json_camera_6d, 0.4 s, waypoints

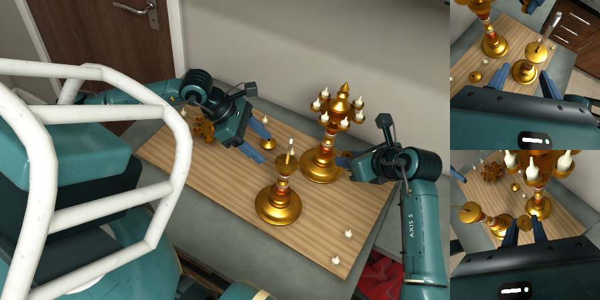R 277 20 918, -33 -4 94, 89 -36 29, 27. L 85 -8 925, 69 58 43, -25 75 -61, 62. Base. Camera 927, 0 -63 -78
{"right": {"position": [0.277, 0.020, 0.918], "rotation": [-0.328, -0.932, -0.156, 0.886, -0.361, 0.291], "gripper": 0.027}, "left": {"position": [0.085, -0.008, 0.925], "rotation": [0.677, -0.310, -0.667, -0.252, 0.753, -0.607], "gripper": 0.062}, "base": [0.000, 0.000, 0.000]}

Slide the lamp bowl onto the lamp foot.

{"right": {"position": [0.193, -0.011, 0.830], "rotation": [-0.450, -0.868, -0.210, 0.768, -0.496, 0.404], "gripper": 0.015}, "left": {"position": [0.035, -0.050, 1.029], "rotation": [0.703, -0.395, -0.591, -0.093, 0.773, -0.627], "gripper": 0.050}, "base": [0.000, 0.000, 0.000]}
